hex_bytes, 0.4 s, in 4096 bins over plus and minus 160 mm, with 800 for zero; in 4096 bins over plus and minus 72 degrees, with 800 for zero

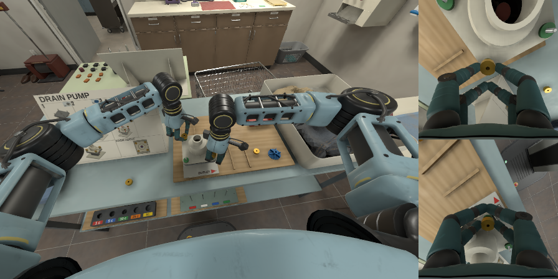R 30 463 254, -1 100 -1, -40 -1 -92, 0, tips 19 -7 126, 19 3 124, -19 17 130, -19 -19 131. L -122 463 356, 0 100 0, -40 0 -92, 19, tips 18 17 131, 19 -19 131, -19 -6 127, -19 4 127. Base. Head -9 54. Camera 583, 0 82 58, 100 0 0

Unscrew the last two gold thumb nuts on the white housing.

7F379F7F780080551BFFF80080080080080080080080080080080080080B86280C8007FC512F50800800800800800800800800800800800800800800800800800
